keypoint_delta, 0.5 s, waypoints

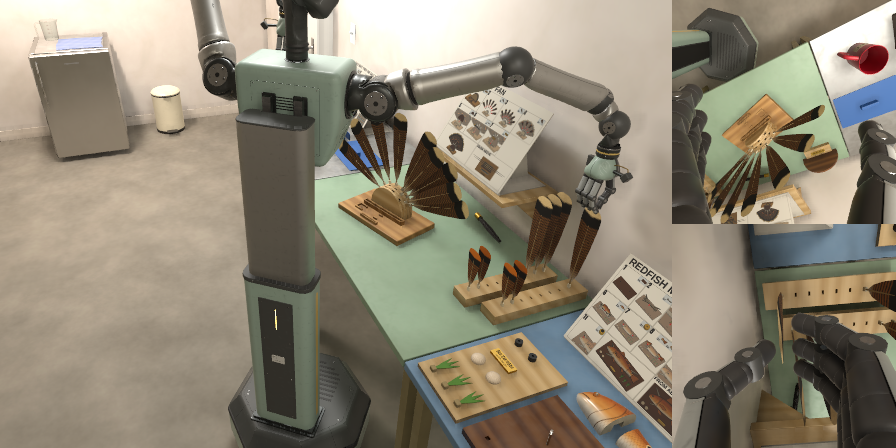R 753 780 1322, 1 100 -10, -93 -2 -36, 14, tips 0 -17 145, 23 15 147, 0 15 146, -23 15 146. L -160 557 1943, 0 100 0, 15 0 99, 126, tips 0 76 145, 23 -74 147, 0 -74 147, -23 -74 147. Base. Camera 1120, 1 54 84, 100 -1 0

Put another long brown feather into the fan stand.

R500520500504499501496499498t500499500i500500500m500500500r500500500 L500500500 B500500500
